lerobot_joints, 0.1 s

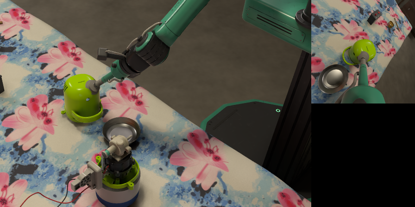R joints -77 51 51 30 -59 42 61, 347 563 117, 64 18 -75, 70 -54 47, 0. Torso joints 584. Camera -414 1194 976, 47 -56 -68, -73 -68 6
{"j1.pos": -77.3, "j2.pos": 51.2, "j3.pos": 50.9, "j4.pos": 30.2, "j5.pos": -59.4, "j6.pos": 42.5, "j7.pos": 60.5, "grip.pos": 0, "t1.pos": 583.6}

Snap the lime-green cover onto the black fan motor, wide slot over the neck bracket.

{"j1.pos": -76.1, "j2.pos": 40.2, "j3.pos": 54.3, "j4.pos": 37.6, "j5.pos": -58.1, "j6.pos": 36.8, "j7.pos": 53.4, "grip.pos": 0, "t1.pos": 583.7}
